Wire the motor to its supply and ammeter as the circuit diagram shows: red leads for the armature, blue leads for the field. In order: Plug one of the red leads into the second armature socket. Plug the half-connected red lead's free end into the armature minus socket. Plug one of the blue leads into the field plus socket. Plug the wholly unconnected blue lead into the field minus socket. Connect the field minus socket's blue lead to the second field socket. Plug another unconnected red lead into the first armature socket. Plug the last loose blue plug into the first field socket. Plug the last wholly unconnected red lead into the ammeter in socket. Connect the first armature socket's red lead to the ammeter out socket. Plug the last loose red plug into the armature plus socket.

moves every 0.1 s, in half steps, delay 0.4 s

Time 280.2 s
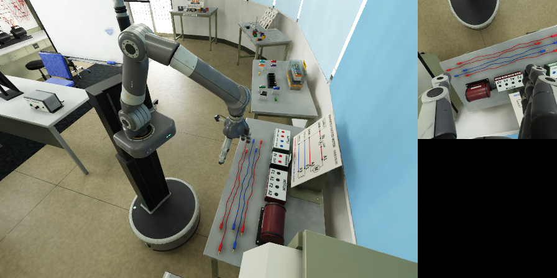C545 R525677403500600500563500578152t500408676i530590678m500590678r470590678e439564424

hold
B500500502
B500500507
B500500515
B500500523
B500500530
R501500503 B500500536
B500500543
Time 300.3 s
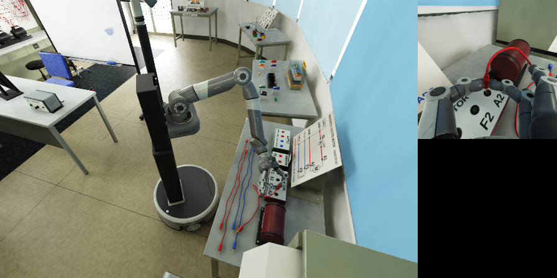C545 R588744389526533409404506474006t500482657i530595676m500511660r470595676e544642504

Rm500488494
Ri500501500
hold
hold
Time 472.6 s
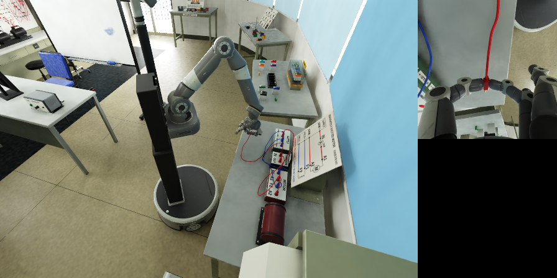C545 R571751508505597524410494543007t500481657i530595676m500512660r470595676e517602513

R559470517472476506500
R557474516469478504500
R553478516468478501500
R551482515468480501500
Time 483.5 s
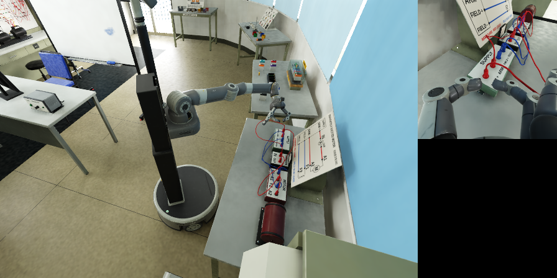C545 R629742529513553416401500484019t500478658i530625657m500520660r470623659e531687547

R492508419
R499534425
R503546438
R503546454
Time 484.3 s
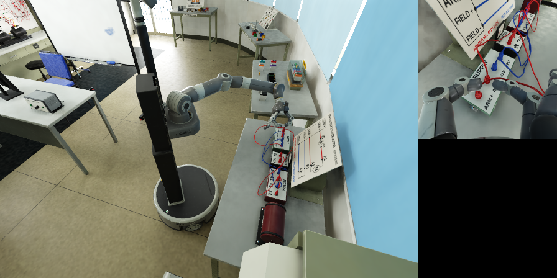C545 R627741510511564424401500485019t500477658i530625657m500520660r470622659e522678559

hold
hold
hold
hold
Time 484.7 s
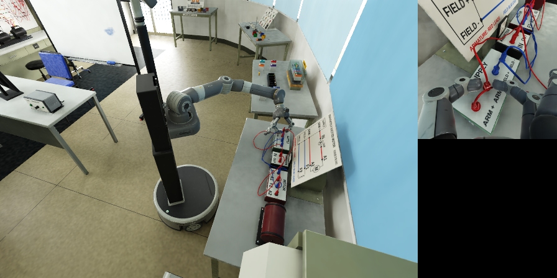C545 R628748504511564424401500485019t500477658i530625657m500520660r470622659e524682557

R498500499
Rt500504500m500496500r500502498
R499500502t500505500m500495500
hold
Rt500504500m500495500
Rt500499500m500495500
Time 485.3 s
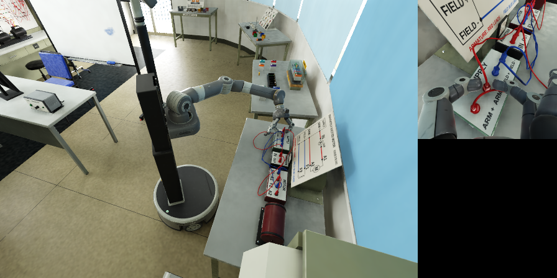C545 R628748503512564424401501485019t500477658i530625657m500520660r470622659e524682558

Rm500495500
Rm500495500
Rt500501500m500499500
Rt500506497i500497503m500492495r500502498
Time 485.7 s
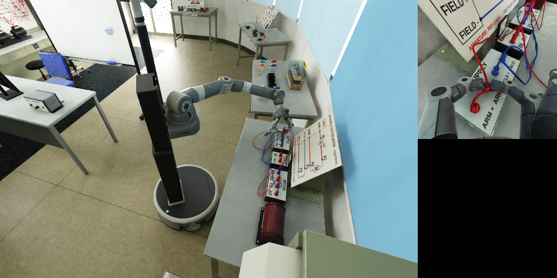C545 R628748503512564424401501485010t500482658i530625657m500515660r470621660e523682558

Rt500512494i500493506m500484489r500498501
Rt500512494i500493506m500483489r500494505
R500506500i500492506r500493505
R500512500i500492506r500494504
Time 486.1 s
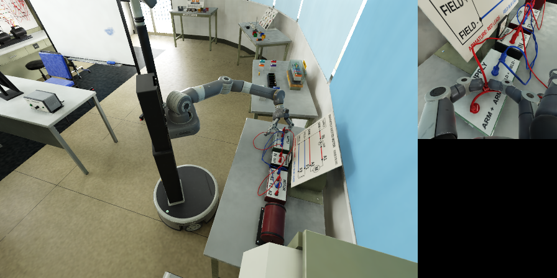C545 R628748503512564424401501485007t500481658i530625657m500511661r470621660e523682558

R500518500t500513493i500492506m500481488r500495503
R500520504t500512494i500492505m500481488r500493505
Rt500513493i500492505m500479486r500492505
Ri500492505r500494503
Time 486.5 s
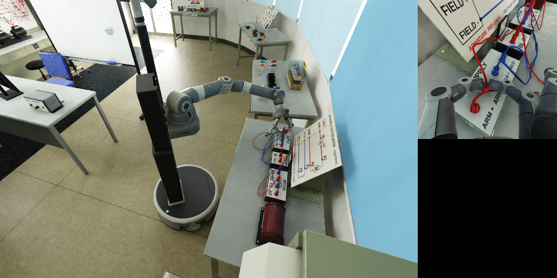C545 R628748503512564424401501485006t500482658i530617663m500512661r470614666e523682558

Rt500513493i500492505r500499500
Ri500492504r500498501
Ri500495502r500495502
hold
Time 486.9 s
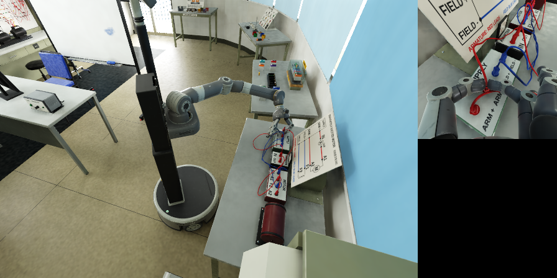C545 R628749502512563424401501485001t500485657i530607670m500509660r470606671e524683557

Ri500497501r500496502
Rr500496502
hold
R499512506t500510495i500503499m500483489r500502499
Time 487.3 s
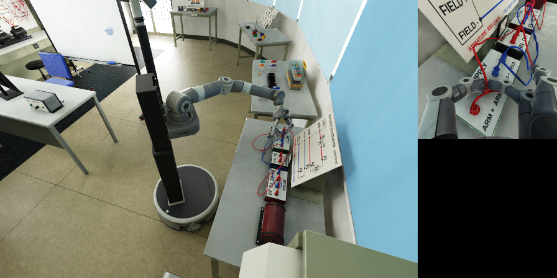C545 R628749502512563424401501485001t500485657i530598675m500509660r470602673e524683557

R499504506t500501499i500515492m500497496r500516491
R497496510t500492501i500526483m500510500r500517490
R498488517t500490501i500523484m500514500r500519488
R497476528t500489501i500516488m500515501r500515488
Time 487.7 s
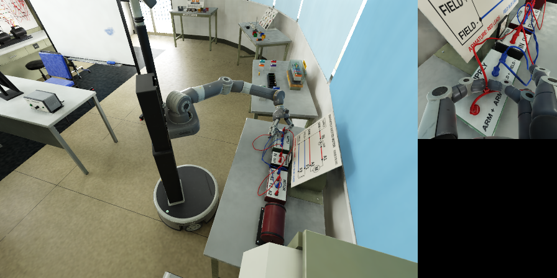C545 R628749502512564424401501485001t500485657i530595676m500509660r470596676e524683557

R494468533t500494500i500507495m500507501r500511491
R496464534t500498500
R498460535r500503497
R497466528m500499500r500503497
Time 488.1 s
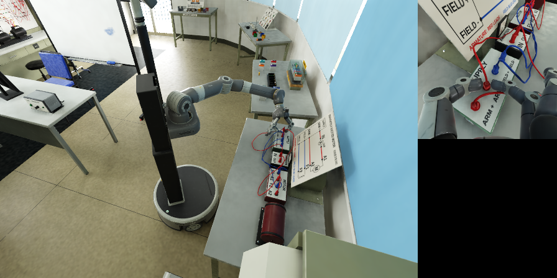C545 R628747505512564424401501485018t500478658i530620660m500519659r470617664e523682558

R495476518t500501500i500501499
R497486510r500503497
Rr500503497
Rr500503497
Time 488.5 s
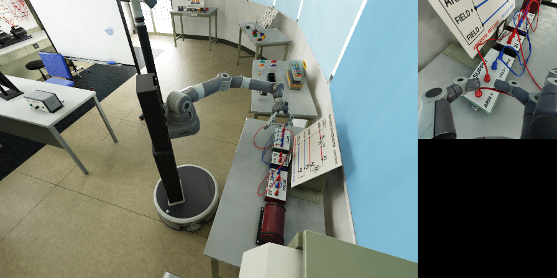C545 R627739513512564424401501485026t500474658i530624658m500524660r470619662e521677560

hold
hold
R499500502r500506495
hold
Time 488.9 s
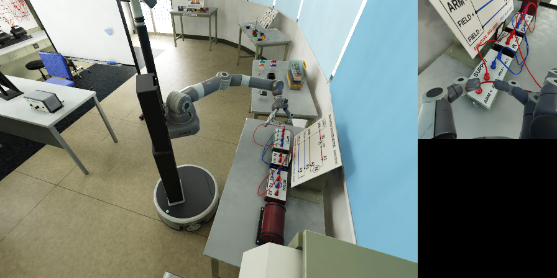C545 R626736515512564424401501485025t500475658i530623658m500523660r470616664e521675561

hold
Rr500505496
Rr500505496
Rr500505496
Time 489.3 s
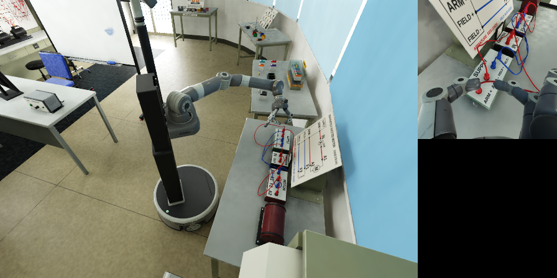C545 R626736515512564424401501485025t500475658i530623658m500523660r470616664e521675561

Rr500505496
hold
hold
hold
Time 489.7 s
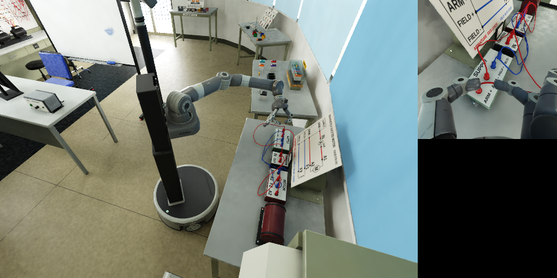C545 R626736515512564424401501485025t500475658i530623658m500523660r470621661e521675561

R500500500511500501500t500497500m500503500
R499500502521500502500t500491500m500509500
R497498501529500504500t500492500m500508500
R497498505533500506500
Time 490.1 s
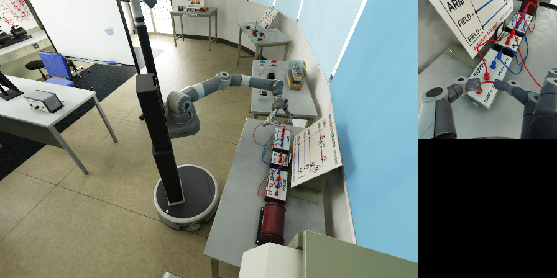C545 R626736515512564424401501485025t500475658i530623658m500523660r470623659e521675561

R500496509536500505500
R500494509537500506500
R498492508537500506500
R497490510537500506500
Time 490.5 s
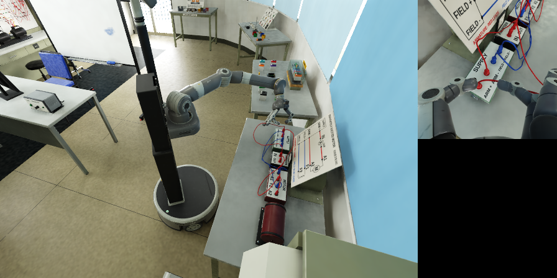C545 R626736515510576436401501485039t500468658i530623658m500530660r470623659e521669561

R494484511539500507500
R495478509539500507500
R497470505534500504500
R496462507529500504500
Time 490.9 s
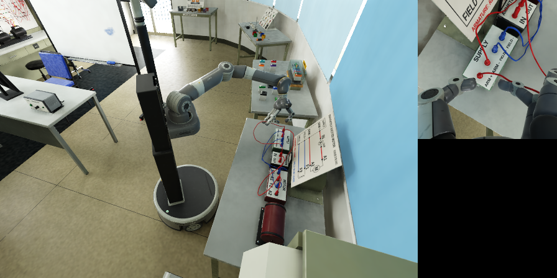C545 R626736518507591459401501485042t500466658i530623658m500531660r470623659e524657556

R494454508521500504500
R494446503512500504500
R496446500
R496452498
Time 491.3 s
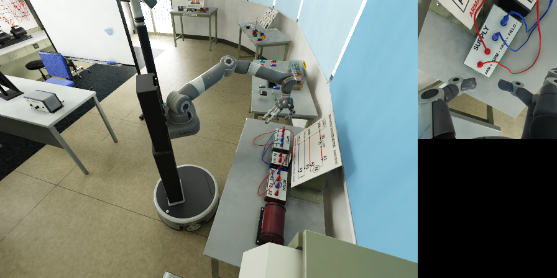C545 R625730521503599485401501486042t500466658i530623658m500531660r470623659e527644548

R496464498
R498474499
R498488499
R500496500
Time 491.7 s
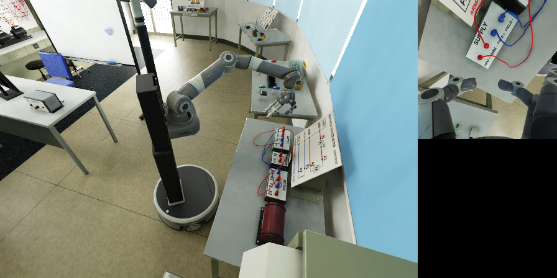C545 R623719522502600492401500485042t500466658i530623658m500531660r470623659e526635544

hold
hold
hold
hold
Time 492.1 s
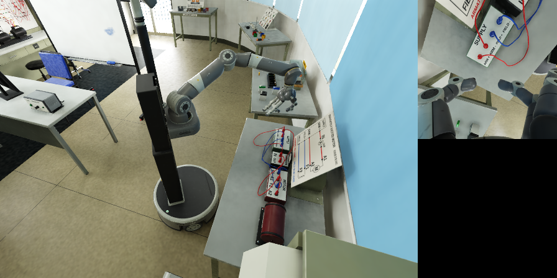C545 R623714522501600492401500486042t500466658i530623658m500531660r470623659e525632543

hold
hold
hold
hold
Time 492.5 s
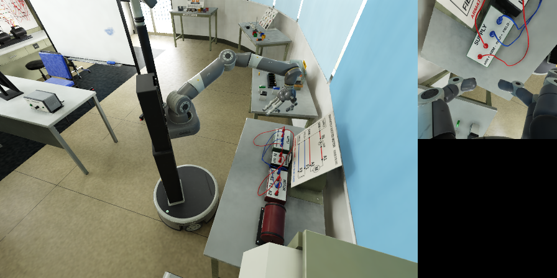C545 R623714522501600492401500486042t500466658i530623658m500531660r470623659e525632543

hold
hold
hold
hold
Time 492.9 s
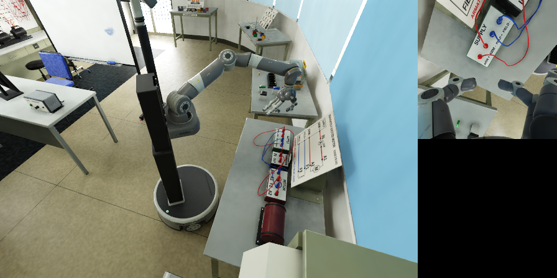C545 R623714522501600492401500486042t500466658i530623658m500531660r470623659e525632543

done
